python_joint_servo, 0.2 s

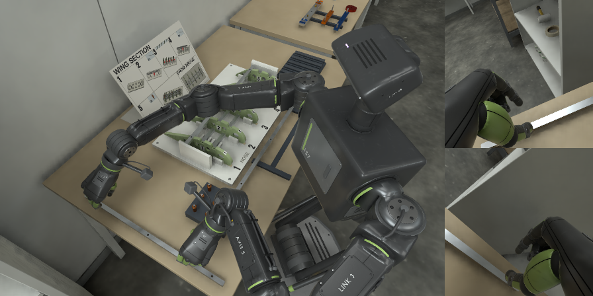R joints 81 18 -74 52 68 -56 -17, 712 -124 87, 21 -23 -95, 71 70 -1, 16, tips 15 25 124, 15 69 125, 7 43 74, -10 40 66, -21 39 59. L joints 84 31 -90 116 45 -102 133, 494 95 86, 22 -22 -95, -71 -71 0, 16, tips 15 -25 125, 15 -68 125, 7 -44 74, -10 -40 66, -21 -39 60. Torso joints 378. Base. Camera 470 380 884, -16 -60 -78, -97 25 0
right.servo_j([1.421, 0.318, -1.288, 0.903, 1.180, -0.973, -0.296])
right.gripper.move(0.016)
right.move_thumb(0.015, 0.025, 0.124)
right.move_index(0.015, 0.069, 0.125)
right.move_middle(0.007, 0.043, 0.074)
right.move_ring(-0.010, 0.040, 0.066)
right.move_little(-0.021, 0.039, 0.059)
left.servo_j([1.474, 0.537, -1.566, 2.033, 0.787, -1.775, 2.315])
left.gripper.move(0.016)
left.move_thumb(0.015, -0.025, 0.125)
left.move_index(0.015, -0.068, 0.125)
left.move_middle(0.007, -0.044, 0.074)
left.move_ring(-0.010, -0.040, 0.066)
left.move_little(-0.021, -0.039, 0.060)
torso.move(0.378)
base.move(0.000, 0.000, 0.000)

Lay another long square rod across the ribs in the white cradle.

right.servo_j([1.346, 0.305, -1.296, 0.862, 1.155, -0.888, -0.316])
right.move_middle(0.007, 0.044, 0.074)
right.move_ring(-0.010, 0.040, 0.065)
left.servo_j([1.405, 0.531, -1.643, 1.997, 0.689, -1.703, 2.353])
left.gripper.move(0.017)
left.move_thumb(0.015, -0.024, 0.125)
left.move_index(0.015, -0.069, 0.125)
